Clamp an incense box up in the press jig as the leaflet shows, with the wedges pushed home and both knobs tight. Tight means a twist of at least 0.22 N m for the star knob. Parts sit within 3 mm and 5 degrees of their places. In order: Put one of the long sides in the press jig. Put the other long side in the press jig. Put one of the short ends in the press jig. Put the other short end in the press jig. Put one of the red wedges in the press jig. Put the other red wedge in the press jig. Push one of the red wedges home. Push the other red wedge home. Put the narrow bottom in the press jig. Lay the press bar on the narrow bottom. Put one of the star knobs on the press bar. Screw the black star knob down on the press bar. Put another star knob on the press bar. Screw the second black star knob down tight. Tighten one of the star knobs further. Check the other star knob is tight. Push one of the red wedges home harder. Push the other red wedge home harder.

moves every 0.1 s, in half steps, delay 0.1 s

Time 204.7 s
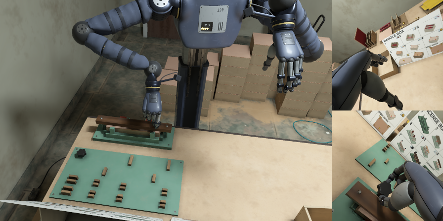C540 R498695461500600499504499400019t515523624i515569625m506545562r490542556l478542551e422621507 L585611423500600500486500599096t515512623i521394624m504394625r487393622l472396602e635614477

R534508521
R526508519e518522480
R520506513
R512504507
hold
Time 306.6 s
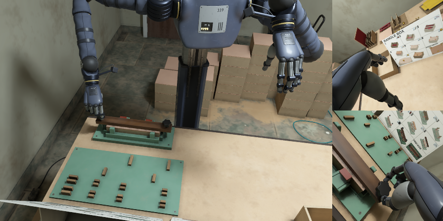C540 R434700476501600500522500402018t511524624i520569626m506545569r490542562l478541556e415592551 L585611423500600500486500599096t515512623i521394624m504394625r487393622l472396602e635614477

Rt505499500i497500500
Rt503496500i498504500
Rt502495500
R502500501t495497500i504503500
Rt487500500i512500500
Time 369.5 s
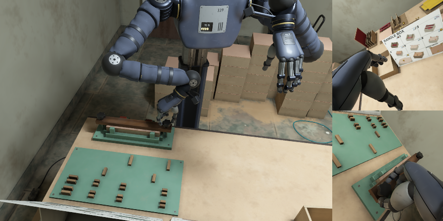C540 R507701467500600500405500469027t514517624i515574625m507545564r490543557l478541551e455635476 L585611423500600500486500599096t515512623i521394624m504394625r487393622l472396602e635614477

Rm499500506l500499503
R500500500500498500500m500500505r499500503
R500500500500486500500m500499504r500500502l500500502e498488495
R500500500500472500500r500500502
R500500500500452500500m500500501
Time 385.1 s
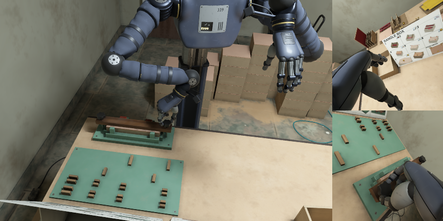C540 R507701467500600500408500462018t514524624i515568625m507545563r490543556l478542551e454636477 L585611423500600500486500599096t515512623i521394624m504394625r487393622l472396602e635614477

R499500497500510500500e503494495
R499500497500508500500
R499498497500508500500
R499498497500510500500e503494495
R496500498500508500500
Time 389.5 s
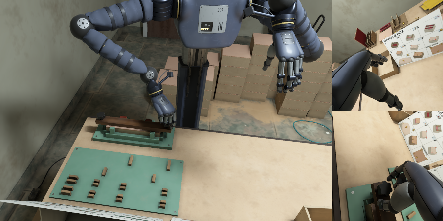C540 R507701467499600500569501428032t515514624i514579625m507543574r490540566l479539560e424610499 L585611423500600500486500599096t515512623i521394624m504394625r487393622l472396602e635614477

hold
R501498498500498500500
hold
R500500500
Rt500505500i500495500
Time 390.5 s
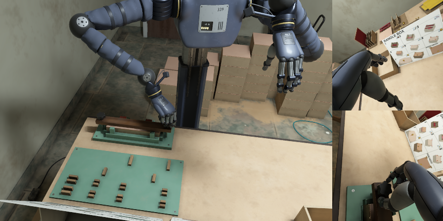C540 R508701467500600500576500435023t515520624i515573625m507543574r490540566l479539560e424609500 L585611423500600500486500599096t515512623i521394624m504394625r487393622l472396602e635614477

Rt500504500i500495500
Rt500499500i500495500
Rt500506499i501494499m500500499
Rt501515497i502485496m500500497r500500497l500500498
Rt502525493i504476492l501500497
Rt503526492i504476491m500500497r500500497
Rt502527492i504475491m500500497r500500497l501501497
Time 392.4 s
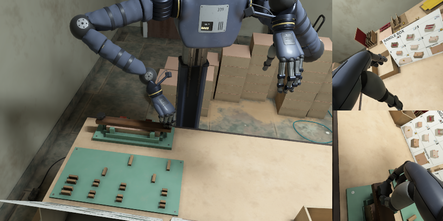C540 R508701467500600500569500428018t513523624i515568625m507544563r490542557l479541551e424610500 L585611423500600500486500599096t515512623i521394624m504394625r487393622l472396602e635614477

R500498500500512500500
R500498500500510500500
R500498500500512500500
R500498500499512502500
R500498500499510502500
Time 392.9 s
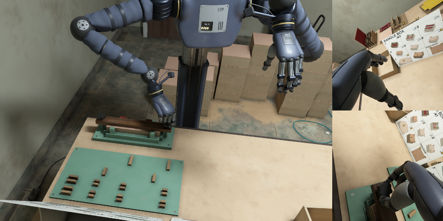C540 R508701467500600500562500421018t513523624i515568625m507545563r490542556l478542551e424612500 L585611423500600500486500599096t515512623i521394624m504394625r487393622l472396602e635614477

R499498502500510500500
R499498502500512500500
R500498500500512500500
R500498500500512500500
R500498500500512500500
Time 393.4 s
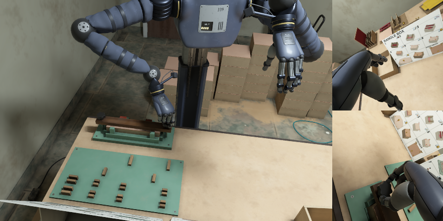C540 R508701467500600500554500416018t513523624i515568625m507545563r490542556l478542551e424613500 L585611423500600500486500599096t515512623i521394624m504394625r487393622l472396602e635614477

R500498500500512500500t507526492r500501500
R500498500500510500500
R500498500500510500500
R500498500500512500500
R500498500500512500500
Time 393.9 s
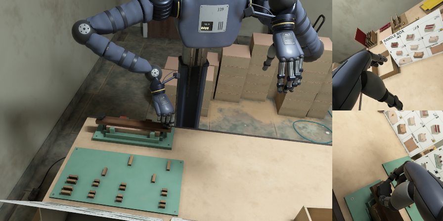C540 R508701467500600500545500411018t514523624i515568625m507545563r490543556l478542551e425615499 L585611423500600500486500599096t515512623i521394624m504394625r487393622l472396602e635614477

R500498500500512500500
R500498500500512500500
R499498502500510500500
R499498502499510502500
R499498502499512502500
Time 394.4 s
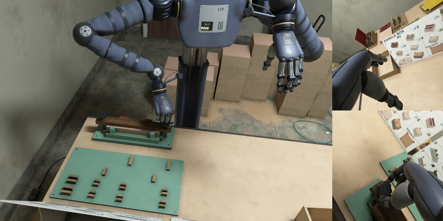C540 R508701467501600500536500407018t514523624i515568625m507545563r490543556l478542551e426617498 L585611423500600500486500599096t515512623i521394624m504394625r487393622l472396602e635614477

R499498502500512500500
R499498502500512500500e506502489
R500498500500512500500
R500498500500512500500
R502498501500512500500
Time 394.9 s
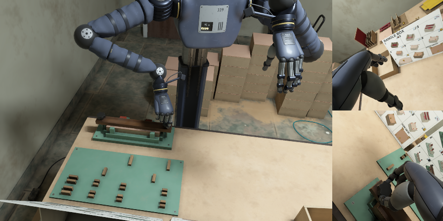C540 R507701467500600500526500404018t514523624i515568625m507545563r490543556l478542551e427618496 L585611423500600500486500599096t515512623i521394624m504394625r487393622l472396602e635614477

R502498501500510500500
R500498500500510500500
R499498502500512500500t508526492
R499498502500512500500
R500498500500512500500
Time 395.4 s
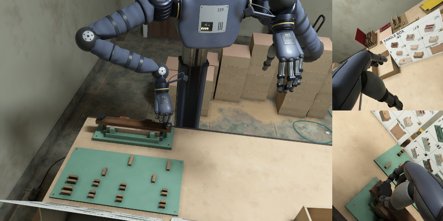C540 R507701467500600500517500401018t514523624i515568625m507545563r490543556l478542551e429620495 L585611423500600500486500599096t515512623i521394624m504394625r487393622l472396602e635614477

R500498500500512500500
R500498500500512500500
R500498500499512502500
R500498500499512502500
R500498500500510500500
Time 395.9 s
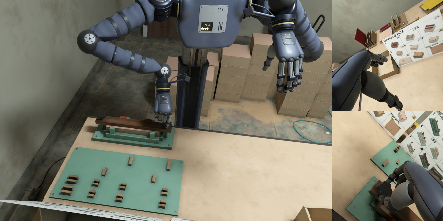C540 R507701467500600500506500400018t515523624i515568625m507545563r490543556l478542551e430622493 L585611423500600500486500599096t515512623i521394624m504394625r487393622l472396602e635614477

R500498500500510500500
R500498500500512500500
R500498500500512500500
R500498500500512500500
R500498500500512500500
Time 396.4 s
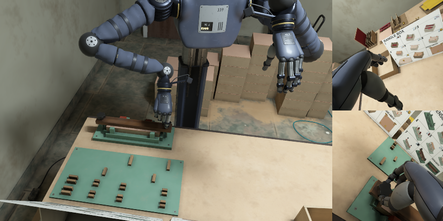C540 R507701467500600500497500400018t515523624i515568625m507545563r490543556l478542551e432624492 L585611423500600500486500599096t515512623i521394624m504394625r487393622l472396602e635614477

R500498500500512500500
R500498500500512500500
R502498501500512500500
R502498501500512500500e512504486
R500498500500512500500
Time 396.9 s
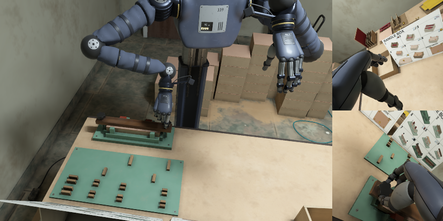C540 R507701467500600500487500401018t515523624i515568625m507545563r490543556l478542551e434626491 L585611423500600500486500599096t515512623i521394624m504394625r487393622l472396602e635614477

R500500500500512500500
R500500500499512502500
R500498500499512502500
R500498500500512500500
R500500500500512500500
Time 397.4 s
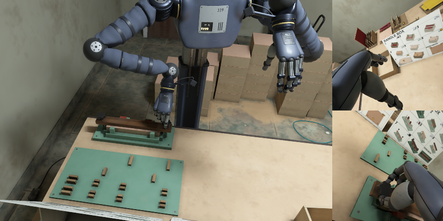C540 R507701467500600500477500403018t514523624i515568625m507545563r490543556l478542551e436628489 L585611423500600500486500599096t515512623i521394624m504394625r487393622l472396602e635614477

R502498501500512500500
R502498501500512500500
R500498500500512500500
R500498500500512500500t509527492i503476492
R500498500500512500500
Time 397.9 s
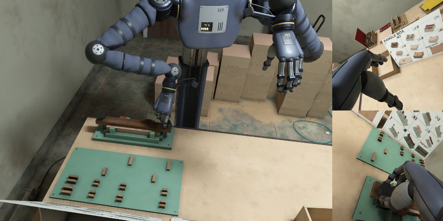C540 R507701467500600500468500405018t514523624i515568625m507545563r490543556l478542551e438630488 L585611423500600500486500599096t515512623i521394624m504394625r487393622l472396602e635614477

R500498500500512500500
R502498501500512500500
R502498501500512500500
R500498500500512500500
R500498500500512500500
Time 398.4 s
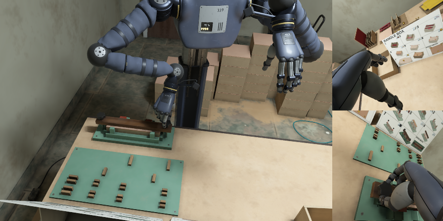C540 R507701467500600500458500409018t514523624i515568625m507545563r490543556l478542551e440632487 L585611423500600500486500599096t515512623i521394624m504394625r487393622l472396602e635614477

R500498500500512500500
R500498500500512500500
R500498500500512500500
R500498500499512502500
R501498498499512502500
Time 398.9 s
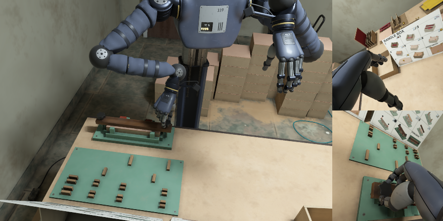C540 R507701467501600500450500413018t514523624i515568625m507545563r490543556l478542551e442634486 L585611423500600500486500599096t515512623i521394624m504394625r487393622l472396602e635614477

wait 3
R500498500
hold
hold
Rt511527491
hold
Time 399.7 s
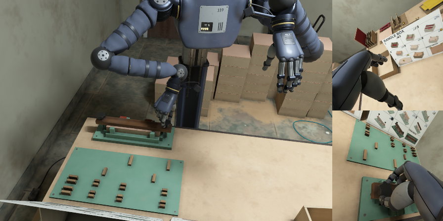C540 R507701467500600500446500416018t514523624i515568625m507545563r490543556l478542551e443635486 L585611423500600500486500599096t515512623i521394624m504394625r487393622l472396602e635614477

R500498500500504500500t511531489i505473490
R501498498500506500500t510532489i505472490e506496494
R501498498500508500500i505471489
R503498499500508500500
R503498499500508500500
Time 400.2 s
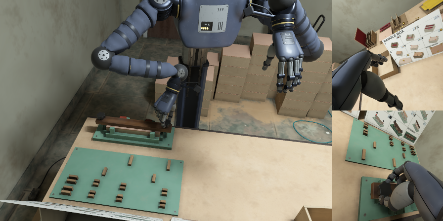C540 R507701467500600500443500418018t515523624i516568625m507545563r490543556l478542551e444635485 L584611423500600500486500599096t515512623i521394624m504394625r487393622l472396602e635614477

R503498499500508500500
R500498500500510500500
R500498500500510500500
R502498501500508500500
R503498499500508500500t511533488
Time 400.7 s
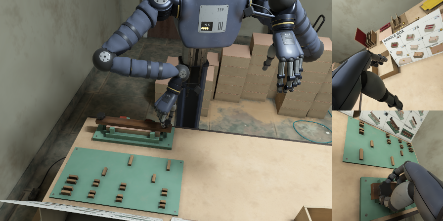C540 R507701467500600500438500422018t514523624i516568625m507545563r490543556l478542551e445636485 L585611423500600500486500599096t515512623i521394624m504394625r487393622l472396602e635614477

R503498499500508500500
R502498501500508500500
R503500499500508500500
R503500499500510500500
R500498500500510500500
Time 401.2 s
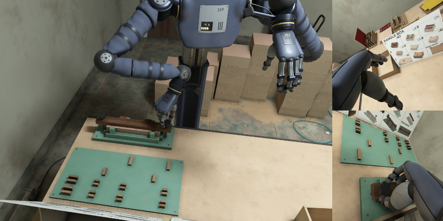C540 R507701467500600500433500425018t514524624i516568625m507545563r490543556l478542551e446637484 L585611423500600500486500599096t515512623i521394624m504394625r487393622l472396602e635614477

R501498498500508500500t513532488
R503498499500506500500
R503498499500506500500
hold
R501498498500504500500
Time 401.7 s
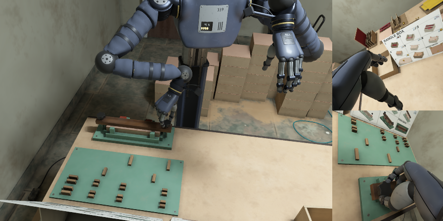C540 R507701467500600500430500429018t514524624i516568625m507545563r490543556l478542551e447638484 L584611423500600500486500599096t515512623i521394624m504394625r487393622l472396602e635614477

R501498498500504500500
R501498498500504500500
R503498499500504500500
R501498498500506500500
hold
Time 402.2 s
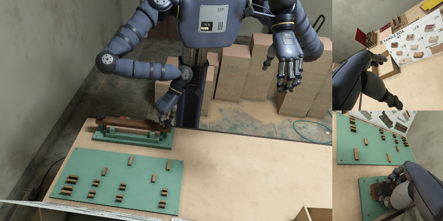C540 R507701467500600500429500430018t515524624i516568625m507545563r490543556l478542551e447638484 L584611423500600500486500599096t515512623i521394624m504394625r487393622l472396602e635614477

Rt513533488
R503498499500504500500
hold
R501498498498504499500
R501498498498506499500
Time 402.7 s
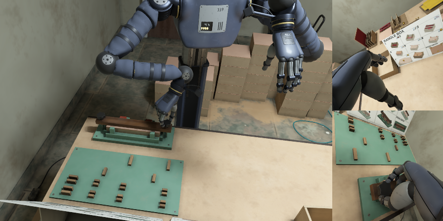C540 R507701467500600500427500431018t515523624i516568625m507545563r490543556l478542551e448639484 L584611423500600500486500599096t515512623i521394624m504394625r487393622l472396602e635614477

hold
R503498499500504500500
R503498499500504500500
hold
R501498498500506500500
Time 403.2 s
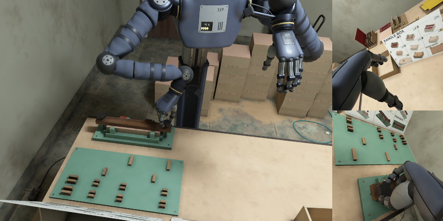C540 R507701467500600500426500433018t515523624i516568625m507545563r490543556l478542551e448639484 L584611423500600500486500599096t515512623i521394624m504394625r487393622l472396602e635614477

hold
R503498499500504500500
R503498499500504500500
hold
R503498499500504500500
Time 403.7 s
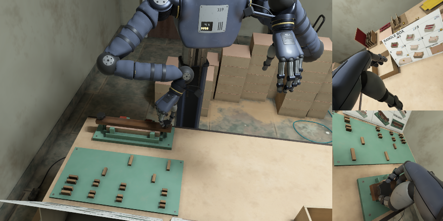C540 R507701467500600500424500435018t515523624i516568625m507545563r490543556l478542551e448640484 L584611423500600500486500599096t515512623i521394624m504394625r487393622l472396602e635614477

hold
R501498498500504500500
R501498498500506500500
Rt514533487
R500500500500500500500
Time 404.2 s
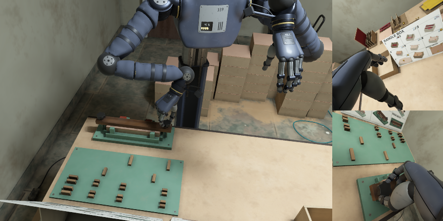C540 R507701467500600500423500436018t515523624i516568625m507545563r490543556l478542551e448640484 L585611423500600500486500599096t515512623i521394624m504394625r487393622l472396602e635614477

R500500500500498500500
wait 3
Rt509525492i502478493
Rt503509498i500492498
Rt500499500i500501500
Rt501498500i501502500
Rt502497500i501503500
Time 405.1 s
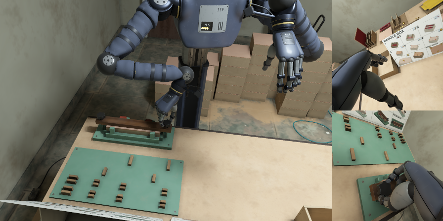C540 R507701467500600500424500435020t516522624i516569625m507545563r490543556l478542551e448640484 L585611423500600500486500599096t515512623i521394624m504394625r487393622l472396602e635614477

Rt501497500i500504500
Rt500491500i500510500m500499505r500498503l500498504
Rt499493500i499507500m500498507r500499503l500499503
Rt498496500i499505500m500498508r500498507l501498506
Rm499500506r500500504l501499503
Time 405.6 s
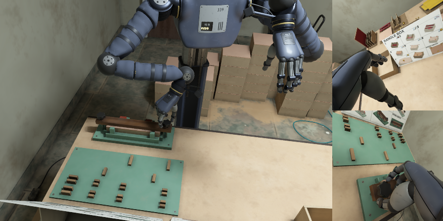C540 R507701467500600500423500436032t517514624i516578625m507543567r490542558l478541553e448640484 L585611423500600500486500599096t515512623i521394624m504394625r487393622l472396602e635614477

Rt499501500m499501505r500499503l500500503
R500496500r500500502l500500502
R500490500r500500502
R500482500r500500502l500500502
R498476499r500500502e496484491
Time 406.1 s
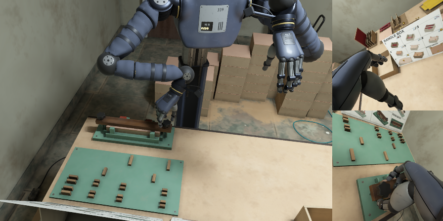C540 R507700467500600500423500436032t515514624i515579625m506544574r490541564l478540558e448640484 L585611423500600500486500599096t515512623i521394624m504394625r487393622l472396602e635614477

R489472499500494500500l500500501
R478474499500488500500r500499501l501499501
R467480502500484500500r500499501
R457486504500482500500
R448492508500478500500
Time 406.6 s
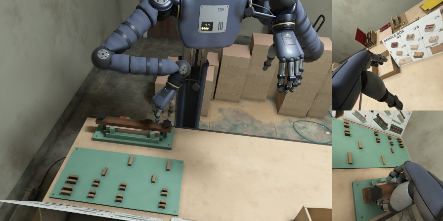C540 R503694467500600500428500430032t515514624i515579625m506544574r490540566l479539560e442633485 L585611423500600500486500599096t515512623i521394624m504394625r487393622l472396602e635614477

R440496510500476500500
R434498512500476500500
R431500510500474500500
R426500510498474499500
R423498510498476499500
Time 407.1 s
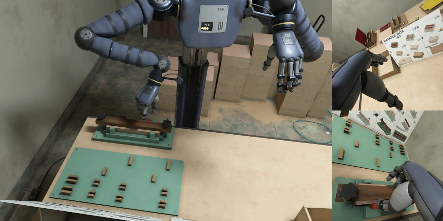C540 R486693470499600500446500416032t515514624i515579625m506544574r490540566l479539560e424619502 L585611423500600500486500599096t515512623i521394624m504394625r487393622l472396602e635614477

R423498512500476500500
R423498512501474498500
R423498510501474498500
R426498510498476499500
R426498510498478499500e497446576
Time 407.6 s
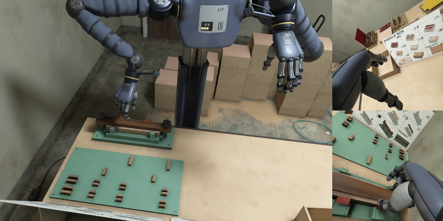C540 R465692473500600501468500405032t515514624i515579625m506544574r490540566l479539560e414599528 L585611423500600500486500599096t515512623i521394624m504394625r487393622l472396602e635614477

R426500510500480500500
R427500508500484500500
R427502508500486500500
R430504507498490499500
R439508507499494497500
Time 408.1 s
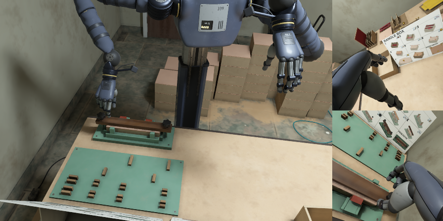C540 R445692475500600500485500401032t515514624i515579625m506544574r490540566l479539560e415587545 L585611423500600500486500599096t515512623i521394624m504394625r487393622l472396602e635614477

R456516505
R472528505500500500500
R486532504
R496528500
R500518500
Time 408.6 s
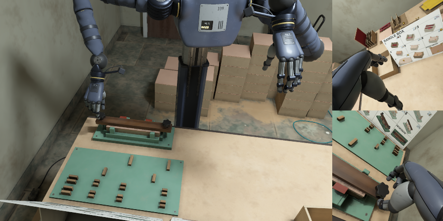C540 R434698477501600500488500401032t515514624i515579625m506544574r490540566l479539560e415588547 L585611423500600500486500599096t515512623i521394624m504394625r487393622l472396602e635614477

R500510500
hold
R500502500
hold
hold
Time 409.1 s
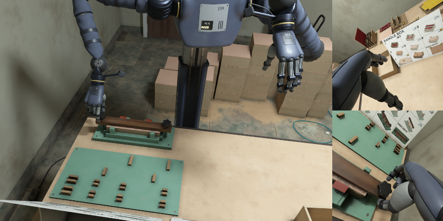C540 R434701477500600500487500401032t515514624i515579625m506544574r490540566l479539560e414590546 L585611423500600500486500599096t515512623i521394624m504394625r487393622l472396602e635614477

Rt500504500i500496500
Rt500505500i500495500
Ri500495500
hold
Rt500511498i501489498m500500498r500500498l500500499
Rt500503499i500496499m501500500r500501500l500500499
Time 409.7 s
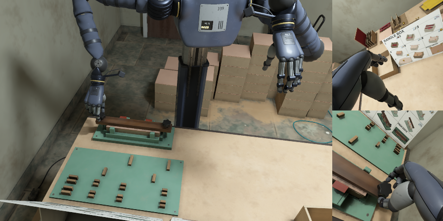C540 R434701477500600500487500401025t515518624i515574626m506544574r490540566l479539560e414590546 L585611423500600500486500599096t515512623i521394624m504394625r487393622l472396602e635614477

Rt501511498i501489498m500500498r500501498l500501498
Rt501518496i502481495m500500497r500500497l500500497
Rt502526493i503474492r500500497
Rm500500497r500500497l501500498
Rt502527492i503474491m500500497r500500497l501501498
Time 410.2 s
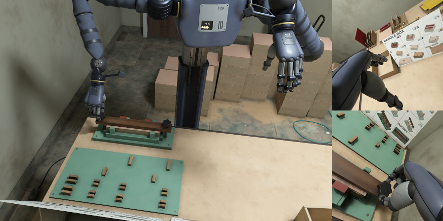C540 R434701477500600500487500401017t515524624i515569625m506543570r490540562l479539556e414590546 L585611423500600500486500599096t515512623i521394624m504394625r487393622l472396602e635614477

Ri504474491m500500497l501501498
R499500502m500500497r500500497l500500498
Rm500500497l500500498
R499500502500502500500
R500500500500504500500m500500497r500501498l500501498
R502500501500506500500
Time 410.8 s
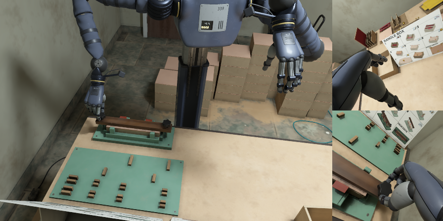C540 R434701477501600500487500401017t515524624i515569625m506544565r490540559l479540553e414590546 L585611423500600500486500599096t515512623i521394624m504394625r487393622l472396602e635614477

R502500501500506500500
R502500501500506500500m500502499r500501499l500501499
hold
R501500503500504500500
R499500502500506500500t505526492r499501499
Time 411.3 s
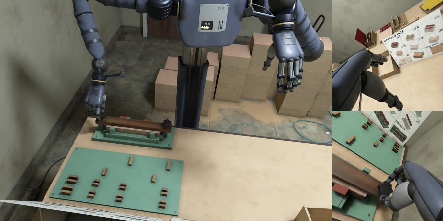C540 R434701477500600500482500402017t513524624i515569625m506545563r490542557l478541551e414590545 L585611423500600500486500599096t515512623i521394624m504394625r487393622l472396602e635614477

R499500502500506500500
R499500502500506500500
R499500502500506500500
R499500502500506500500
R499500502500506500500
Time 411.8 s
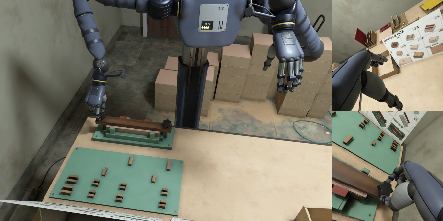C540 R434701477501600500478500403018t513525624i516569625m506545563r490543556l478542551e414590545 L585611423500600500486500599096t515512623i521394624m504394625r487393622l472396602e635614477

R499500502500506500500
R499500502499506502500
R499500502499506502500t508526492
R499500502500506500500
hold
